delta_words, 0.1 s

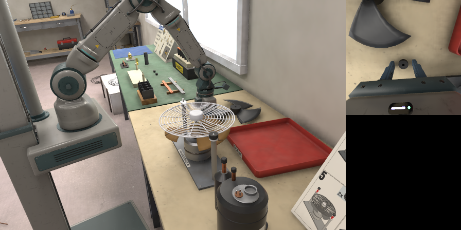R 99 545 1025, 0 100 0, 28 0 -96, 48. Camera 560, -4 44 90, 100 8 0

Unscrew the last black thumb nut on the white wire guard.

R up 10 tipaway 0
